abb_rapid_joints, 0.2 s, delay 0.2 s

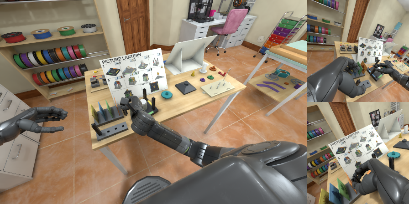R joints 17 14 -42 122 -22 -75 111, 480 -33 1017, 62 59 -53, 70 -71 3, 11, tips 15 31 124, 24 57 125, 6 57 125, -10 42 56, -22 41 51. L joints 13 66 -9 122 95 -47 43, 401 197 1111, -7 -82 -57, -100 9 0, 50, tips 15 -14 124, 21 -79 126, 4 -79 125, -12 -80 122, -28 -82 109. Torso joints 376. Base. Head -23 48. Camera 64 -28 1467, 62 -26 -75, -38 -92 0
T_ROB_R: MoveAbsJ [17.2,13.8,-42.1,121.7,-21.9,-74.9,111.0], vmax, fine, tool0;
T_ROB_R: g_MoveTo 11.1;
T_ROB_R: Set_thumb [14.8,31.1,124.3];
T_ROB_R: Set_index [24.3,56.8,125.4];
T_ROB_R: Set_middle [6.4,57.5,125.1];
T_ROB_R: Set_ring [-10.0,41.9,56.4];
T_ROB_R: Set_little [-21.7,41.4,51.0];
T_ROB_L: MoveAbsJ [13.1,65.7,-8.5,122.2,94.9,-47.5,43.0], vmax, fine, tool0;
T_ROB_L: g_MoveTo 49.9;
T_ROB_L: Set_thumb [15.0,-14.5,124.3];
T_ROB_L: Set_index [21.0,-79.3,125.6];
T_ROB_L: Set_middle [4.1,-79.5,125.4];
T_ROB_L: Set_ring [-12.4,-80.2,121.6];
T_ROB_L: Set_little [-27.6,-82.3,108.9];
Set_torso [376.2];
Set_base [0.0,0.0,0.0];
Set_head [-22.5,48.1];

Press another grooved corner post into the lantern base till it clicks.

T_ROB_R: MoveAbsJ [24.4,8.7,-45.4,109.1,-35.4,-88.3,126.1], vmax, fine, tool0;
T_ROB_R: g_MoveTo 0.0;
T_ROB_R: Set_thumb [16.1,44.8,120.4];
T_ROB_R: Set_index [22.8,49.6,123.6];
T_ROB_R: Set_middle [6.2,51.9,123.1];
T_ROB_R: Set_ring [-10.1,42.5,56.2];
T_ROB_R: Set_little [-21.0,40.7,51.7];
T_ROB_L: MoveAbsJ [13.2,65.7,-8.5,122.3,94.9,-47.5,43.1], vmax, fine, tool0;
T_ROB_L: Set_thumb [15.2,-14.4,124.3];
T_ROB_L: Set_index [21.0,-78.9,125.6];
T_ROB_L: Set_middle [4.1,-79.9,125.4];
T_ROB_L: Set_little [-27.6,-82.9,109.0];
